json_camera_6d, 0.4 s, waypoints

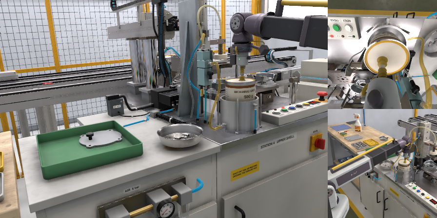R 277 -103 966, 6 97 25, -71 22 -67, 0. Camera 338, -6 -97 -26
{"arm": {"position": [0.277, -0.103, 0.966], "rotation": [0.704, 0.139, -0.696, -0.707, 0.220, -0.672], "gripper": 0.000}}

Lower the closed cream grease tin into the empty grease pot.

{"arm": {"position": [0.280, -0.045, 0.981], "rotation": [0.704, 0.140, -0.696, -0.707, 0.219, -0.672], "gripper": 0.000}}
